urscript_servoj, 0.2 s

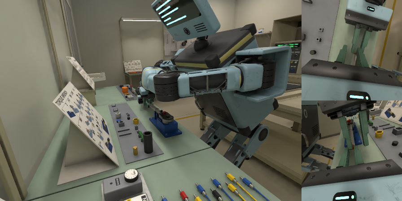R joints 74 90 -77 120 -13 54 -119, 329 -258 52, 0 97 -22, 100 0 0, 16. L joints 118 -12 -90 92 78 -64 17, 349 -251 73, 1 -47 -88, -100 -1 0, 30. Torso joints 331. Base. Camera 631 651 368, -31 -91 -28, -94 34 -6
servoj([1.2854, 1.5787, -1.3449, 2.0923, -0.2271, 0.9357, -2.0699]) # right
rq_move(217) # right
servoj([2.0564, -0.2122, -1.5744, 1.6096, 1.3593, -1.1126, 0.2896]) # left
rq_move(185) # left
set_torso([0.331])
set_base([0.000, 0.000, 0.0000])

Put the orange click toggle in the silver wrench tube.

servoj([1.2857, 1.5767, -1.3444, 2.0933, -0.2281, 0.9331, -2.0680]) # right
rq_move(182) # right
servoj([2.0572, -0.2083, -1.5756, 1.6137, 1.3639, -1.1186, 0.2848]) # left
